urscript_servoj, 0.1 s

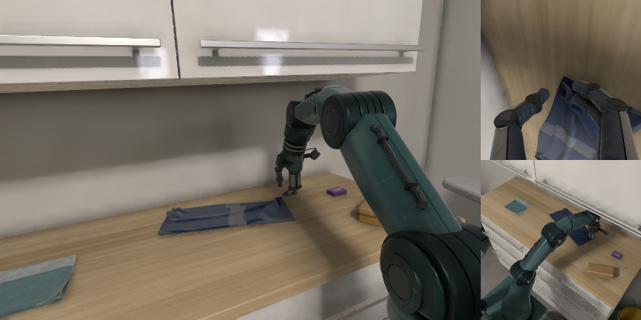R joints -31 46 42 58 7 60 161, 661 -30 45, 36 1 -93, -93 -3 -36, 27, tips 0 -21 122, 10 20 123, -10 20 123. Torso joints 601. Camera 34 369 317, 89 -38 -24, -40 -91 -5
servoj([-0.5448, 0.8067, 0.7375, 1.0114, 0.1210, 1.0449, 2.8023])
rq_move(191)
set_thumb([0.000, -0.021, 0.122])
set_index([0.010, 0.020, 0.123])
set_middle([-0.010, 0.020, 0.123])
set_torso([0.601])

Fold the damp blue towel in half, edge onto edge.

servoj([-0.5392, 0.8027, 0.7363, 1.0066, 0.1210, 1.0515, 2.8016])
